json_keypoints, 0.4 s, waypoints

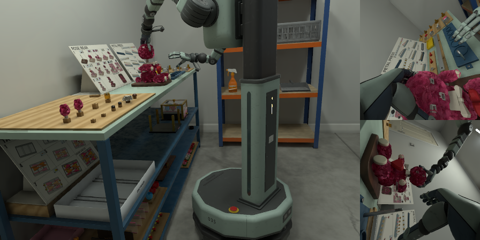R 631 -195 899, 81 46 -38, -10 73 67, 81, tips 13 -11 103, 18 89 104, 3 90 105, -11 90 102. L 641 18 989, 6 3 -100, -91 42 -4, 81, tips 14 21 97, 17 -93 102, 3 -92 104, -10 -89 102. Base. Camera -676 1108 1026, 67 -68 -28, -72 -69 -7
{"right": {"points": [534.7, -250.0, 943.7, 636.6, -231.9, 864.9, 626.2, -158.2, 932.5], "thumb": [12.6, -10.7, 103.2], "index": [17.7, 89.3, 104.2], "middle": [3.0, 89.5, 105.4], "ring": [-10.5, 89.9, 102.2]}, "left": {"points": [634.2, 15.3, 1108.3, 595.8, 39.6, 986.3, 687.0, -2.7, 990.7], "thumb": [13.7, 21.0, 97.0], "index": [17.4, -92.8, 101.8], "middle": [3.4, -91.5, 104.1], "ring": [-10.3, -88.5, 102.4]}, "base": [0.0, 0.0, 0.000]}

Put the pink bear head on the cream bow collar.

{"right": {"points": [534.7, -249.8, 943.8, 636.7, -231.9, 865.1, 626.2, -158.0, 932.6], "thumb": [12.5, -10.2, 103.3], "index": [17.8, 89.0, 104.3], "middle": [2.9, 89.7, 105.4], "ring": [-10.6, 89.9, 102.2]}, "left": {"points": [636.5, 16.3, 1101.6, 597.0, 40.4, 980.0, 687.8, -2.6, 983.6], "thumb": [11.7, 20.0, 97.0], "index": [17.4, -88.8, 102.8], "middle": [4.3, -86.9, 104.7], "ring": [-10.3, -85.5, 103.4]}, "base": [0.0, -0.1, 0.000]}
